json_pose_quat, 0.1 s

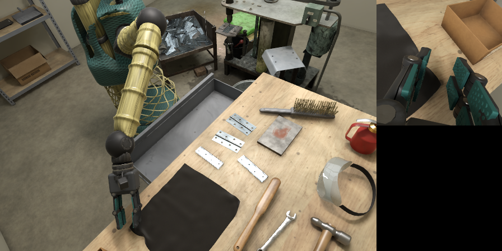R 206 -1239 960, 1 -79 -62, -100 -1 0, 36. Camera 469 -1481 1673, -7 63 -77, 99 -4 -13
{"arm": {"position": [0.206, -1.239, 0.960], "rotation": [0.306, 0.640, -0.633, 0.311], "gripper": 0.036}}

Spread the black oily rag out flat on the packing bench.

{"arm": {"position": [0.205, -1.239, 0.958], "rotation": [0.306, 0.640, -0.633, 0.310]}}
